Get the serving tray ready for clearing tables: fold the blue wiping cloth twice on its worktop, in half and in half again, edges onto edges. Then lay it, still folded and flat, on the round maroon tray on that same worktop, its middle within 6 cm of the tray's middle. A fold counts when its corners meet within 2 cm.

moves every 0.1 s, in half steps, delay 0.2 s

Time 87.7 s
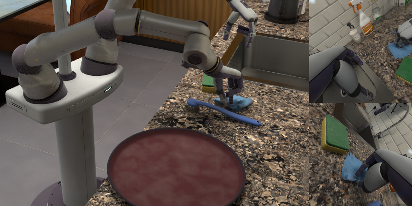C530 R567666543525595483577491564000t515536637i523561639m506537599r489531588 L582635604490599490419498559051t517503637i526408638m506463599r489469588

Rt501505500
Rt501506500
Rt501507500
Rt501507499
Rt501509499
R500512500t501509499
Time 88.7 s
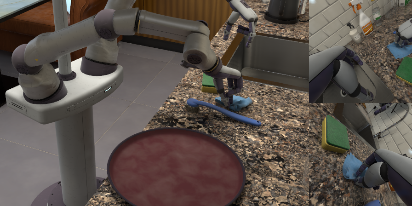C530 R567665542524595483577492564000t516540639i523562639m505538600r489531588 L582635604490599490419498559051t517503637i526408638m506463599r489469588

Rt504536483i498468483
Rt504537481i497468481m500498495r500499495
Rt504537481m500498495r500499495
Rr500499495
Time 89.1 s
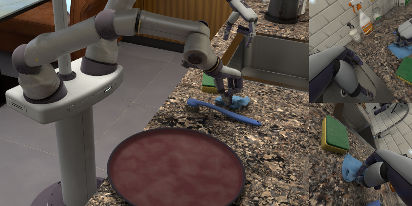C530 R567666543524596483576492564000t517545638i523558638m506539599r489530584 L582635604490599490419498559051t517503637i526408638m506463599r489469588

Rm500498495r500499495
Rr500499495
R500502500r500499495
R498494498m500498495r500499495
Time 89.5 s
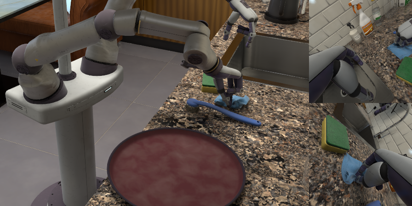C530 R567666543524596483576492564000t516546637i523557637m505539598r489529578 L582635604490599490419498559051t517503637i526408638m505463599r489469588

R495484497502502500500r500500495
R495472495502506498500t505532484i498472484r500500496
R493466495502506498500t504525489i498479489m500498495r500500497
R493468493502506500500t504523490
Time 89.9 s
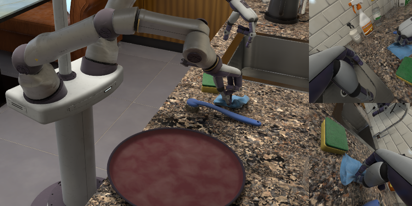C530 R566663543524596484577491563000t515547637i523558637m506539597r489528572 L582635604490599490419498559051t517503637i526408638m506463599r489469588

R495478493t504526488i498476487m500498495
R498486498500502500500t504524490i498477489
R500494498t504526488i498475487m500498495
Rt504524490i498478489
